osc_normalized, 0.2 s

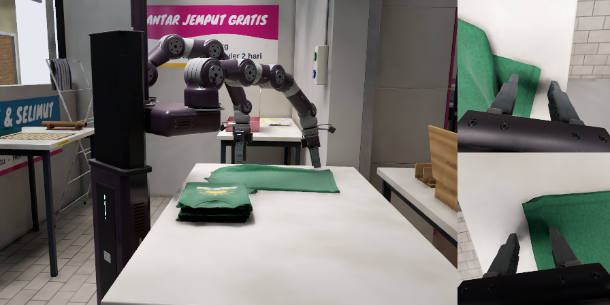R 637 -223 31, 9 -20 -98, -72 -69 7, 50. L 457 41 36, -6 -5 -100, 85 51 -8, 49. Base. Camera -821 -1267 400, 67 72 -18, 74 -68 1

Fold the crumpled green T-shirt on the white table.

[0.001, -0.001, -0.017, 0.000, 0.000, 0.000, -0.05, -0.003, -0.004, -0.015, 0.000, 0.000, 0.000, -0.04, 0.000, 0.000, 0.000]
